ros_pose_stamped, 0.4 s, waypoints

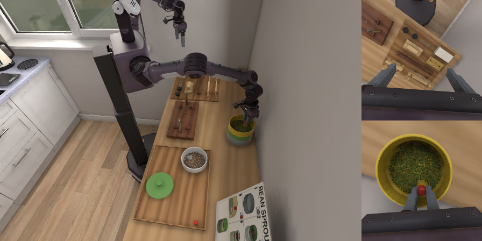R 559 -493 118, 0 0 -100, 3 100 0, 17. L 383 108 373, 0 0 -100, 0 100 0, 110. Base. Camera 10 -1100 956, 18 66 -73, 94 -33 -7
right_pose: {position: {x: 0.5592, y: -0.4930, z: 0.1185}, orientation: {x: 0.014, y: 1.000, z: 0.001, w: 0.001}}
right_gripper: {position: 0.0167}
left_pose: {position: {x: 0.3831, y: 0.1077, z: 0.3726}, orientation: {x: 0.000, y: -1.000, z: -0.001, w: 0.001}}
left_gripper: {position: 0.1100}
base: {forward: 0.0000, left: 0.0000, turn_left: 0.000}

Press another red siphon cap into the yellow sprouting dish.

right_pose: {position: {x: 0.5590, y: -0.4936, z: 0.1159}, orientation: {x: 0.014, y: 1.000, z: 0.001, w: 0.001}}
right_gripper: {position: 0.0004}
left_pose: {position: {x: 0.3833, y: 0.1077, z: 0.3726}, orientation: {x: 0.000, y: -1.000, z: -0.001, w: 0.000}}
base: {forward: 0.0001, left: 0.0001, turn_left: 0.000}
